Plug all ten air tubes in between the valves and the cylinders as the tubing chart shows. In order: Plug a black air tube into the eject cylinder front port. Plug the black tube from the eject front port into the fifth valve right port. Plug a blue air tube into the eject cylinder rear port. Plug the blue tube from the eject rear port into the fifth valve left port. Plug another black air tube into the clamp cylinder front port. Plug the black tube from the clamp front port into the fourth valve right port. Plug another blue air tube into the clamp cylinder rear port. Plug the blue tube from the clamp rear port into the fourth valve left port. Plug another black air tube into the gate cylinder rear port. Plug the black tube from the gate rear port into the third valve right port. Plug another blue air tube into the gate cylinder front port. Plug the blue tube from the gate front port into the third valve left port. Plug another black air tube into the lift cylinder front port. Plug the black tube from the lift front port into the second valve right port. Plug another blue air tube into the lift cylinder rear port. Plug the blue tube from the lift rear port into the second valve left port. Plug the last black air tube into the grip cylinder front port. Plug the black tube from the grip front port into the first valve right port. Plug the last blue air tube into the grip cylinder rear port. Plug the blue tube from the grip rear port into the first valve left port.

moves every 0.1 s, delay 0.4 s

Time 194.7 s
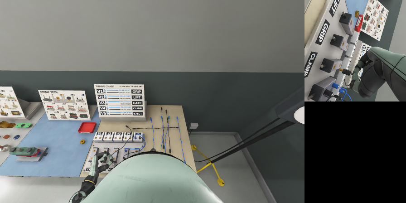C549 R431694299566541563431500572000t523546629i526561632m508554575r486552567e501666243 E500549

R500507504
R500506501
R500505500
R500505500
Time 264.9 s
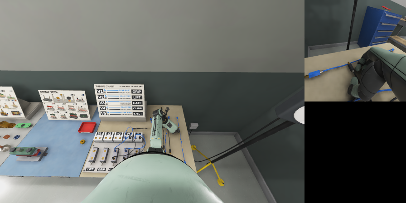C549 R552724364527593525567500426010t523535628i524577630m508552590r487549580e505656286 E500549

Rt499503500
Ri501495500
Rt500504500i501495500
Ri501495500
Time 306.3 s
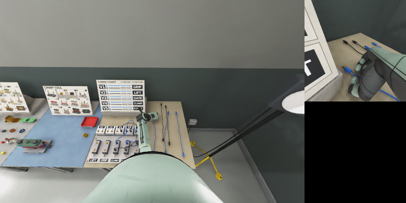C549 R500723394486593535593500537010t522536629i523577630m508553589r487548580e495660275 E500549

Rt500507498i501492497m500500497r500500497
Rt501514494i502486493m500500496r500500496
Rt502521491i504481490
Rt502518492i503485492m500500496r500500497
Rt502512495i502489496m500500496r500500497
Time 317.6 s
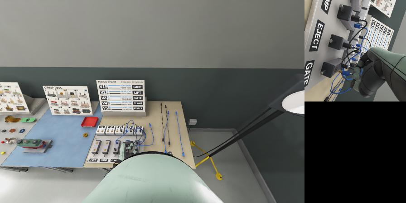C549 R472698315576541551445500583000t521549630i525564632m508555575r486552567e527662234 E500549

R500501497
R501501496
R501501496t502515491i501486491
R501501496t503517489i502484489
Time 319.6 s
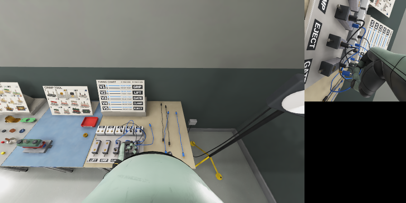C549 R471695315576541551445500583000t521548630i525564632m508555574r486553566e527662234 E500549

R497506497
R495511494
R496509496
R499507499t503515491i503486491
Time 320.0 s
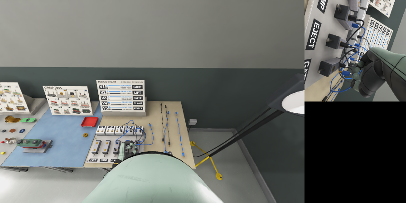C549 R471695315576541551444500583000t521548630i525564632m508555575r486552567e527662234 E500549

R500506500t503514491i503487491
R500505500t503512493i503488493
R500503500
R500502500
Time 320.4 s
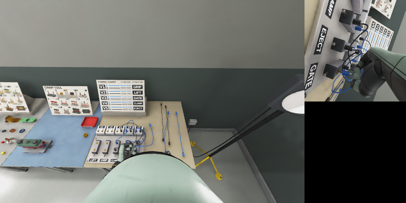C549 R470699313576541551444500583000t521548630i525564632m508555575r486552567e527662235 E500549

R501502499t503514492i503487492
R502502498t503516490i503485490
R503502497t504518488i504483488
R503502497t504520487i504481487
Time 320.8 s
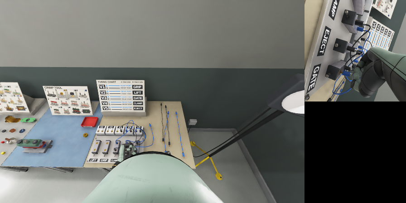C549 R470700313576541551444500583000t521548630i525564632m508555575r486552567e526662235 E500549

Rt504522485i504480485
Rt505524483i505478483
hold
hold
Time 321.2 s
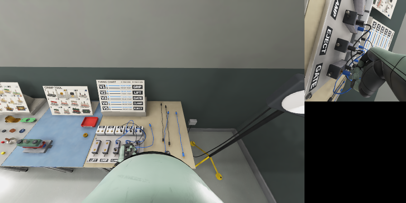C549 R471701313576541551444500583000t521549630i525563632m508555575r486552567e527662235 E500549

R502503501t504521485i504480485m500499502r500500501
R503504502t503511492i502491492m500499506r501498505
R503505503t502498497i500503497m500497510r501499506
R503505503t501493499i499508499m500499507r501497509
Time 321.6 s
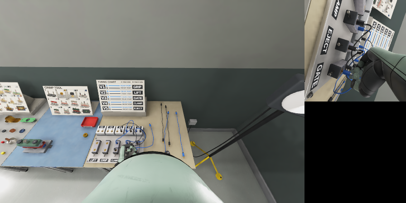C549 R471701312576541551444500583000t521549630i525563632m508555575r486552567e528662235 E500549

R502504502t501492500i499508500m500500504r500498508
Rt502491502m500500503r500499506
Ri500502501m500500503
Rt503496501i500499500
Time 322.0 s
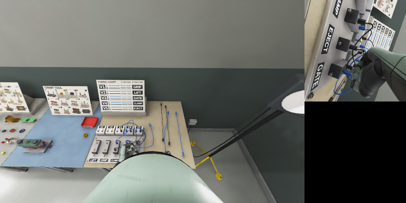C549 R471702313576541551445500583000t521548628i525565629m508552583r487550572e527662235 E500549

Rt500501500i500499500m500500503
hold
R501500500t499505500i500497500
R502501499t500505500i501495500
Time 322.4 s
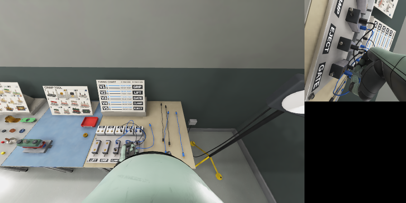C549 R472703313576541551444500583004t523539629i524572631m508552587r487549579e528662234 E500549

R502501499
Rt500504500i500495500
Ri500495500
Rt500503500i500495500
Rt501502498i501496498
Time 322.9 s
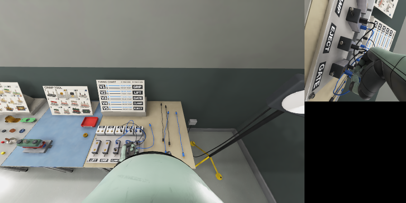C549 R472703313576541551444500583000t522543629i524569631m508552589r487549579e528662234 E500549

Rt501504498i501495497m500500498r500500499
Rr500500498
R500502500t501506498m500500497r500500497
R500503500i501494497m500500497r500500497
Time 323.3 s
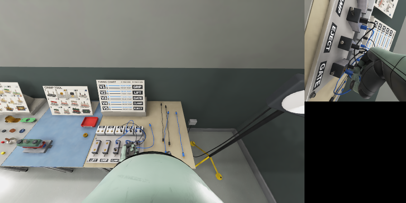C549 R473703313576541551444500583000t522545629i525565631m508552589r487549579e528662234 E500549

R499505500t501507497
R499506500i501493496m500500498r500500498
R499505500
R500502500t502508496i502492495m500500498
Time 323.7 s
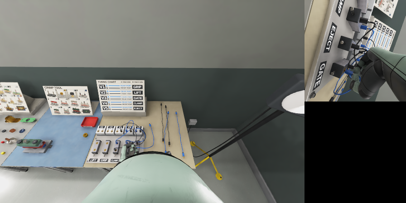C549 R472703313576541551444500583000t522545629i525564631m508552587r487549578e528662234 E500549

R500499500
R500497500t502509496i502491495r500501499
R500497500t502510495i502490494
hold
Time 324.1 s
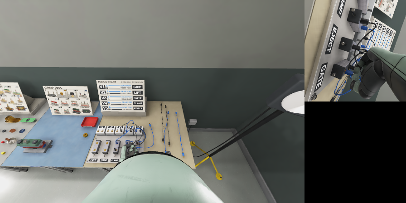C549 R472704313576541551445499583000t521545629i525565631m508552585r487549575e527662234 E500549

Rt501511494i501489494m500501499r500500499
hold
Rt501512494i501488493m500500499r500500499
Rt502513493m500500499r500500499
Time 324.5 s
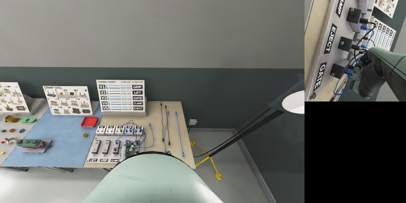C549 R472703313576541551445500583000t522546629i526564631m508552583r487550574e528662234 E500549

Rt502514492i502488492
R500503499t501514492i498487491m500500498r500500498
R499504498t501515492
R499504499t502514493
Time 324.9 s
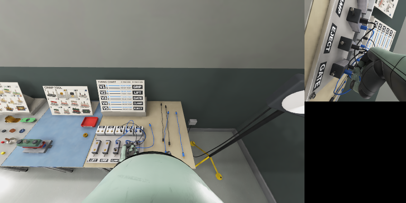C549 R472703313576541551444500583000t522546629i526563631m508553582r487550573e528662234 E500549

R500505500t503514492
Rt503515492i502486491
Rt503515491i502485490
Rr500501500
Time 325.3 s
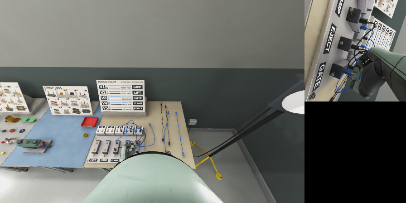C549 R472703313576541551445499583000t521547629i526563631m508553580r487550571e528662234 E500549

Rt503513493i502488492
Rt503510495i502490494
R500504500t502507497i501493496m500500501r500499501
R500506499500500499500t501507496i499492495m500500502r500499502
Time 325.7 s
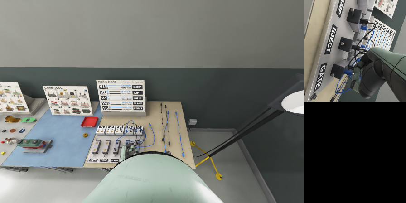C549 R472704313576541551445499583000t521547629i525563631m508553580r487550571e528662234 E500549

R500505499t502508496
R500505500m500500502
R500503500t503509495i502491495
R500502500t503510495i502490494
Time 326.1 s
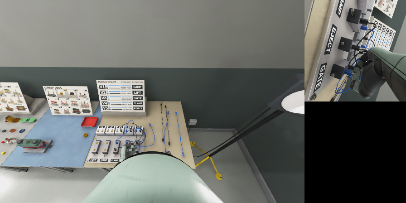C549 R472704313576541551445499583000t521547629i525564631m508553580r487550571e527662234 E500549

R500501500
R500500500t503511494i502489494
R500500500i502489493m500500499
R500500500t503512494
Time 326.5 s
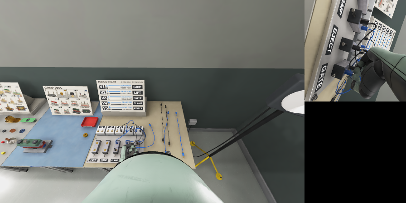C549 R472704313576541551445499583000t520547629i525563631m508553582r487550573e527662235 E500549

Rt503513493i501488492r500500499
Rm500500499
Rt501514492i497488491
Ri498487491
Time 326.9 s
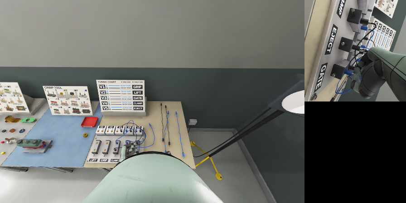C549 R472704313576541551445499583000t521547629i526563631m508553583r487550573e528662234 E500549

Rt503514492i500486491m500500499
Rt504515492i503485490r499501499
Rt504516491i502485490
Ri503484490m500501499
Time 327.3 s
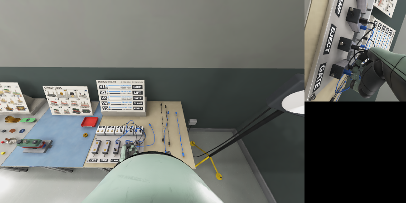C549 R472704313576541551445499583000t521547629i528563632m508553581r487550572e528662234 E500549

Ri503485490
hold
Ri503484489r500500499
Rt504517490i503483488m500500499
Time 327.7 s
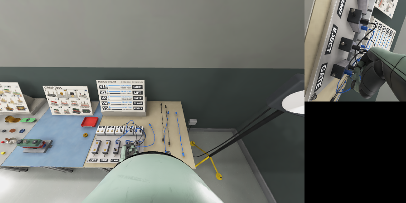C549 R472704313576541551445499583000t520547629i525563631m508553580r486550571e528662234 E500549

Rt505517490
hold
Rt504510493i502491492m500499503r501499502
Rt503498498i500504497m500500507r501499506
Rt502490500i498512499m499500507r500499507
Rt502488501i497513500m499500507r500499507
Rt501489501i497512501m500499505
Rt500496501i498508501m500500502
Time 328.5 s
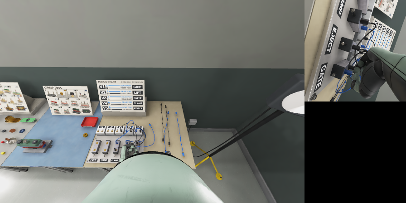C549 R472704313576541551445499583000t520547629i526563631m508553579r486550570e528662234 E500549

Rm500500501r500500501
hold
Rt500501500i499500500m500500501
Ri499498500
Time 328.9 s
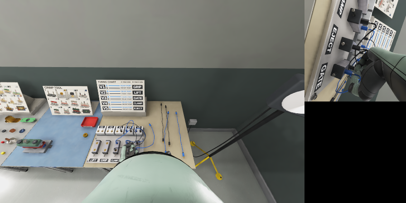C549 R472704313576541551445500583009t523536629i524576630m508553588r487549579e528662234 E500549

R497499499i500498500
R495497496i500497500
R491492493i500497499
R488487492
R487480492500500501500
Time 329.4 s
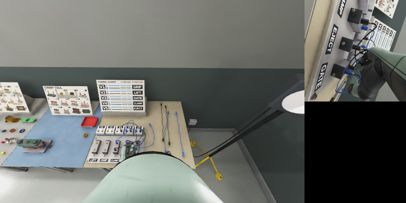C549 R472704313576541551444500583011t522536629i523580631m508552589r487549580e528662234 E500549

R488475492500500503500i500499500
R491473494500501506500
R496472496500502510500
R499474498500502514500
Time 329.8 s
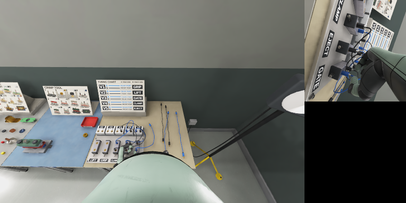C549 R468701311576541551444499583009t523537629i523577630m508552589r487549580e526662237 E500549

R501477500500503516500
R503480503500504517500
R504484506500506516500
R507489511500508514500
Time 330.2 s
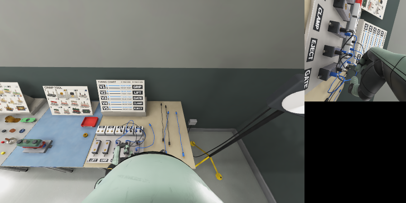C549 R464689308572548551445494583009t522537629i523577630m508552589r487549580e526663238 E500549

R510493515500510513500
R513496517501513512500
R513498519501514512500
R513499520501513512500
